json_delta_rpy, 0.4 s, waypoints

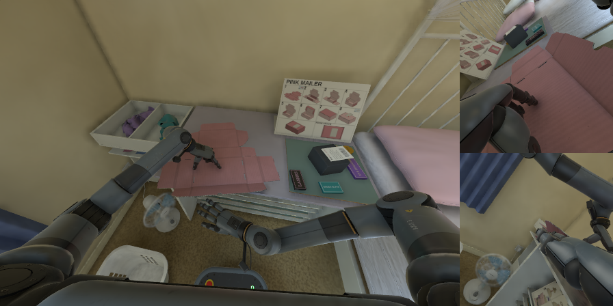R 323 61 707, 22 36 -91, 47 78 42, 28, tips 58 103 74, 33 143 96, 6 153 101, -22 144 97. L 567 136 775, 0 0 -100, -21 98 0, 71, tips 17 13 122, 29 -106 124, 6 -44 75, -13 -41 66. Base. Head 3 48. Camera 128 4 1364, 67 3 -74, 5 -100 0

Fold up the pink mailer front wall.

{"right": {"position": {"x": 0.5, "y": -0.4, "z": -0.2}, "rotation": {"roll": 0.0, "pitch": 0.1, "yaw": 0.0}, "grip": 0.29, "thumb": {"thumb_x": 0.7, "thumb_y": 0.2, "thumb_z": -0.2}, "index": {"index_x": 0.4, "index_y": 0.3, "index_z": 0.9}, "middle": {"middle_x": 0.0, "middle_y": -0.4, "middle_z": 0.5}, "ring": {"ring_x": -0.2, "ring_y": 0.4, "ring_z": -0.7}}, "left": {"position": {"x": -0.7, "y": -0.4, "z": -4.7}, "rotation": {"roll": 0.1, "pitch": 0.0, "yaw": 0.0}, "thumb": {"thumb_x": -1.0, "thumb_y": -0.4, "thumb_z": 0.0}, "index": {"index_x": 0.2, "index_y": 1.0, "index_z": 0.4}, "middle": {"middle_x": 0.0, "middle_y": 0.0, "middle_z": 0.1}, "ring": {"ring_x": -0.1, "ring_y": 0.0, "ring_z": 0.1}}, "base": {"forward": -0.1, "left": 0.0, "turn_left": 0.0}, "head": {"pan": 0.2, "tilt": 0.0}}
